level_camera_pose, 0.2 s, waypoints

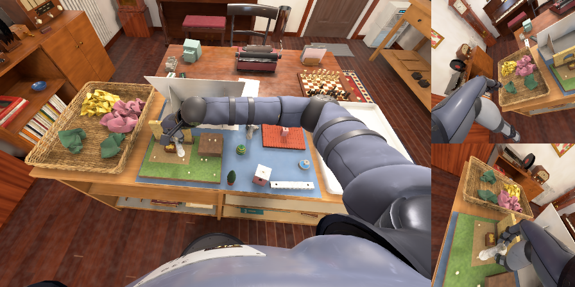R -144 513 364, 1 100 2, -82 0 57, 18, tips 15 29 124, 23 62 125, 6 62 125, -10 42 56, -22 41 51. L -522 243 177, 0 100 0, 20 0 -98, 96, tips 15 12 123, 21 -106 124, 4 -106 125, -13 -107 122, -28 -104 102. Base. Head -11 56. Camera 707, 0 83 56, 100 0 0
R464628341501600502418500557018t500500500i500500500m500500500r500500500l500500500 L369561294500600500520500402096t500500500i500500500m500500500r500500500l500500500 B500500500 E500500

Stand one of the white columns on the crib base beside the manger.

R454628342501600502418500557003t501514496i499494498m500493498l501499501
